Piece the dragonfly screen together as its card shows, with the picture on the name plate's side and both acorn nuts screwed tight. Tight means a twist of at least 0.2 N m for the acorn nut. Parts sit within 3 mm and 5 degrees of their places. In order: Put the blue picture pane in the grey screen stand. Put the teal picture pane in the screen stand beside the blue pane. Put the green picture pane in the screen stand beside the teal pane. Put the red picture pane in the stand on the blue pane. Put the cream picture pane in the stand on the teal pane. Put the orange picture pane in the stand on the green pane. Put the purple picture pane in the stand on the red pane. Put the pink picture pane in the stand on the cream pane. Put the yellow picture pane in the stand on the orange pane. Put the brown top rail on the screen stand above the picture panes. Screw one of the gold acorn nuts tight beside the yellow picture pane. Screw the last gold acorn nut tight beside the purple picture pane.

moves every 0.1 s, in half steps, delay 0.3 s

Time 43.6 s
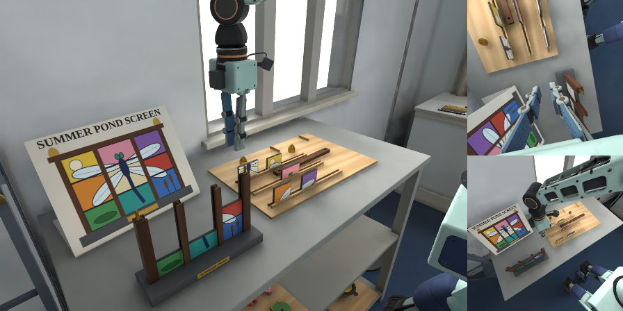C527 R500570411500600499561499421022e575461391

R510580581
R507568566
R504550546502502501500
R504528528
R501510511
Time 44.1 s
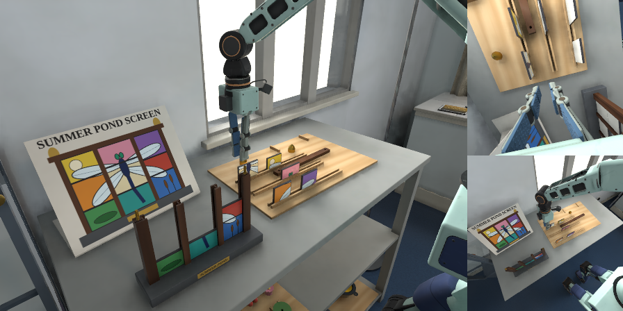C527 R503591436501600499560499420022e571476406

hold
hold
hold
R514502518
R525506532
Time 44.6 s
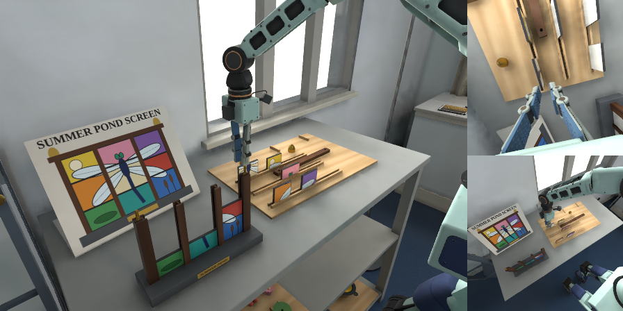C527 R503598443500600499559499420022e569482410

R525518532
R514532518
R507538508
R503536502500500500478
R500522500
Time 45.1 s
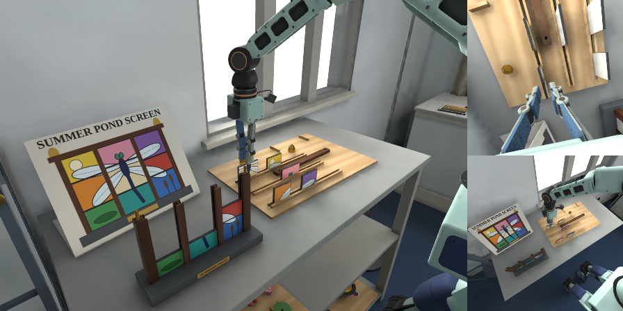C527 R507600449500600500559500420022e571483412

hold
hold
hold
hold
R500496500
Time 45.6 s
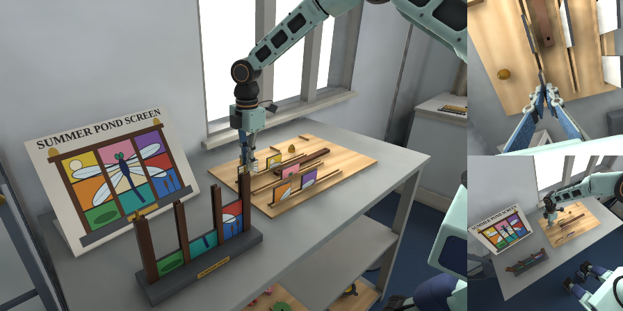C527 R508607450500600499559500420005e570487415

R500478500
R500454500
R498426493
R493406482
R485402458
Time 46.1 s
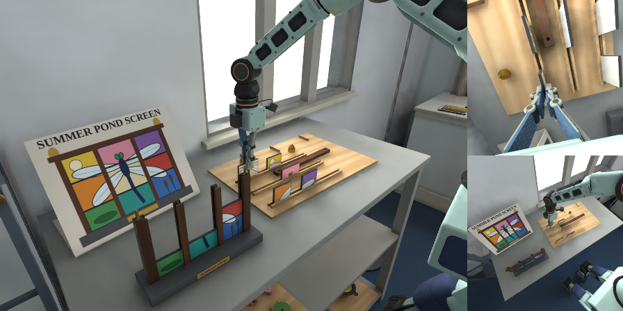C527 R508605450500600500559500420004e571486414

R476412433
R471426417
R470434408
R468438404500498500500
R467438406
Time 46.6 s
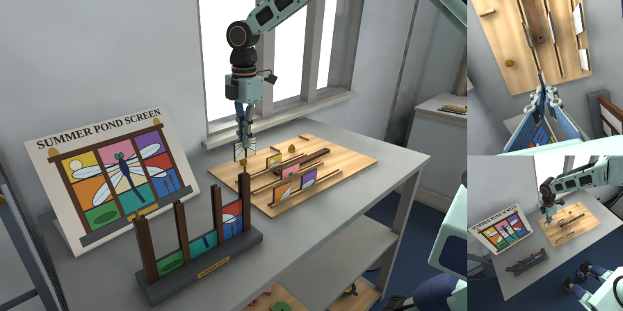C527 R505582441499600500560500420004e574472405

R466438403e499474459
R466442403e497478462
R466452400
R464464396498498499500
R460476391
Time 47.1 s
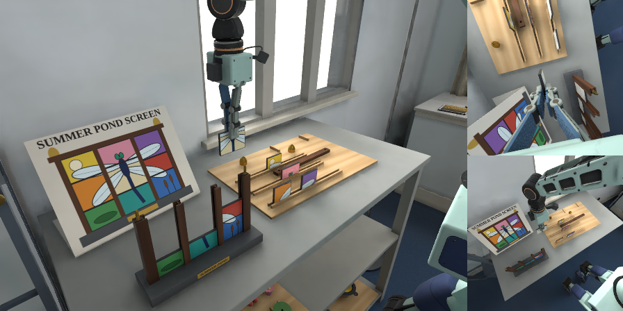C527 R496564415500600501560501420004e574462391

R462488389
R462498392
R466504403
R475506425
R484504452499498502500
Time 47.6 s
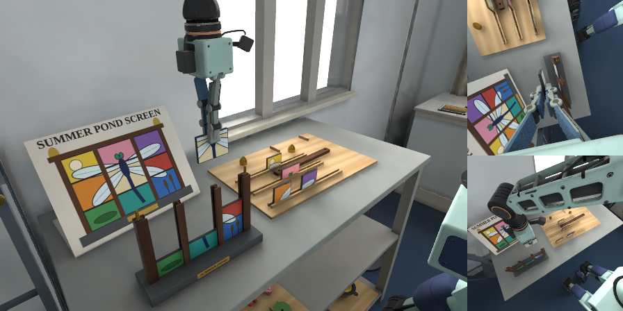C527 R487556386500600501561500421004e569458380

R492500478
R498500493
hold
hold
R500516500
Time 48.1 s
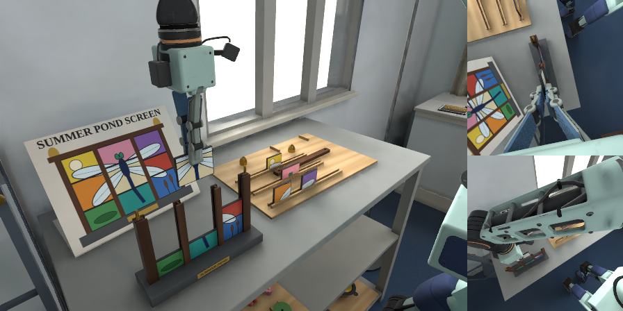C527 R481557369500600500562500421004e564460374

R500532500
R498534499
R501528498
R501524498
R500528500
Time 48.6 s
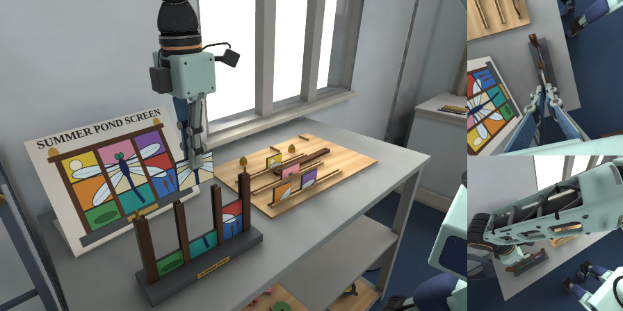C527 R481560368500600500562500421004e563460375

R502544501
R500562500
R500574500
R501578498
R501572498
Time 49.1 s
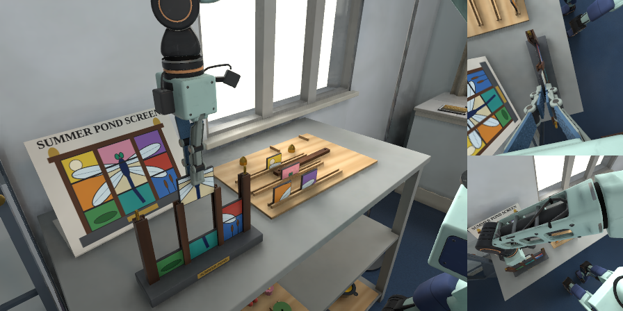C527 R481569368500600500561500421004e560463376

R501560498
R501540498
R501522498
R501510498
hold
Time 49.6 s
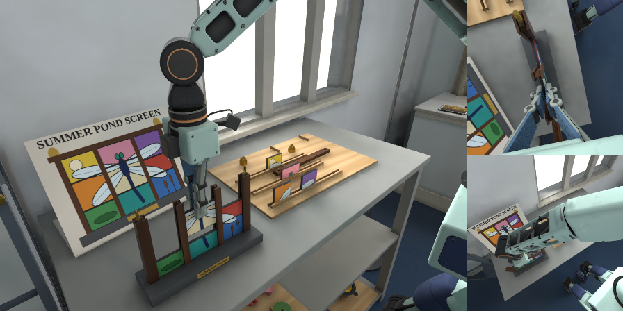C527 R481588368500600500561500421004e553470378

hold
R500500500
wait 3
R500500500500500500516
hold
hold
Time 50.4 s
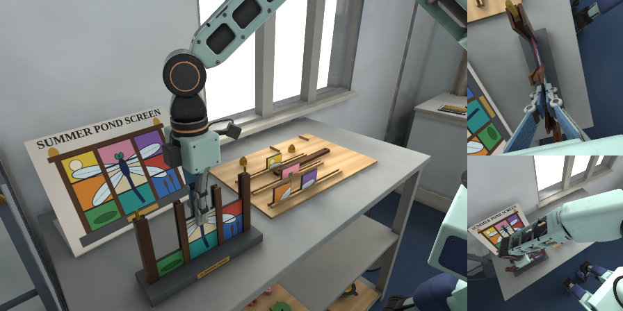C527 R481591368500600500561500421004e552471378

hold
R500492500
R500470500
R500442500
R500412500
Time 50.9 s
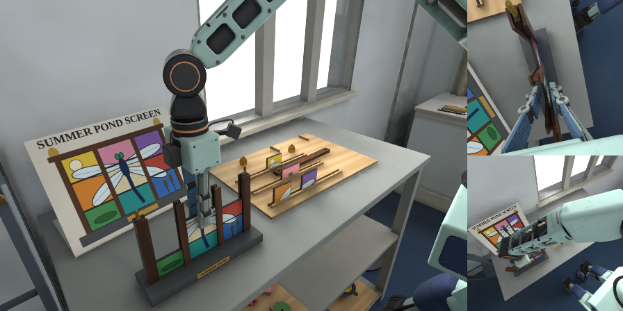C527 R481591368500600500561500421022e552471378

R508398506
R526406525
R546432546
R569466571498502499500
R582496584
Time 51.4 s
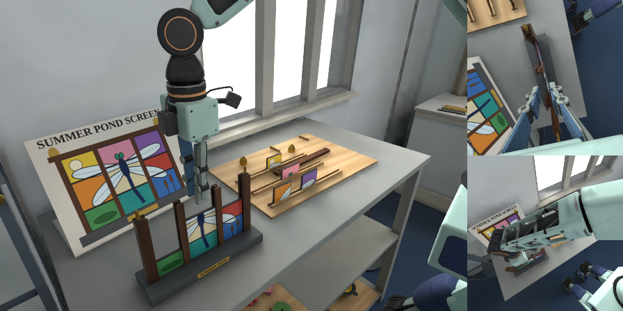C527 R481573369499600500561501421022e559464376

R588512589
R585524583
R578540578501502498500
R574560575
R564578565
